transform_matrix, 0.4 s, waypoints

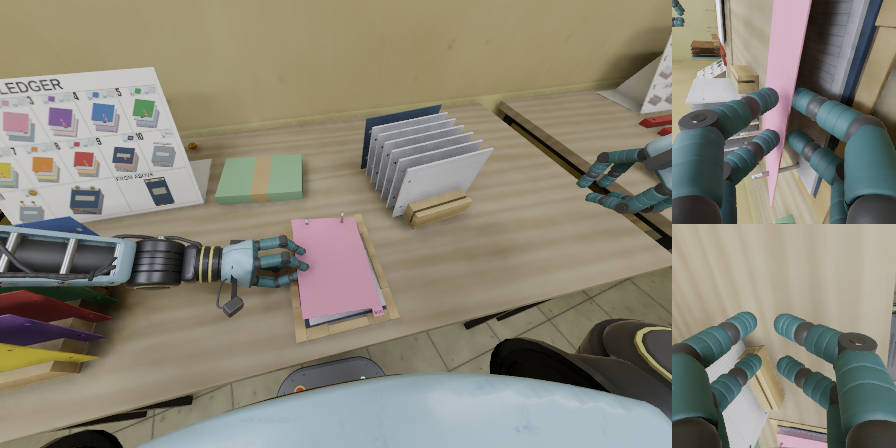R 304 -505 170, 31 -5 -95, -94 15 -31, 12, tips 19 -27 131, 19 1 127, -19 2 127, -19 -27 131. L 332 23 52, 4 -93 -37, -11 36 -92, 7, tips 19 11 130, 19 -12 130, -19 -11 130, -19 11 130. Base. Camera 124 -14 446, 59 -10 -80, -18 -98 0
right matrix: -0.157 -0.938 0.311 0.304 -0.988 0.148 -0.051 -0.505 0.001 -0.315 -0.949 0.170; gripper: 0.012; thumb: 0.019 -0.027 0.131; index: 0.019 0.001 0.127; middle: -0.019 0.002 0.127; ring: -0.019 -0.027 0.131
left matrix: -0.993 -0.114 0.040 0.332 -0.079 0.364 -0.928 0.023 0.092 -0.924 -0.370 0.052; gripper: 0.007; thumb: 0.019 0.011 0.130; index: 0.019 -0.012 0.130; middle: -0.019 -0.011 0.130; ring: -0.019 0.011 0.130
base: 0.000 0.000 0.000

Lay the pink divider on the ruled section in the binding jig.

right matrix: -0.157 -0.938 0.311 0.303 -0.988 0.148 -0.050 -0.505 0.001 -0.315 -0.949 0.170; middle: -0.019 0.001 0.126; ring: -0.019 -0.026 0.131
left matrix: -0.992 -0.120 0.036 0.332 -0.092 0.506 -0.858 0.040 0.085 -0.854 -0.513 0.049; thumb: 0.019 0.010 0.130; index: 0.019 -0.011 0.130; ring: -0.019 0.011 0.131
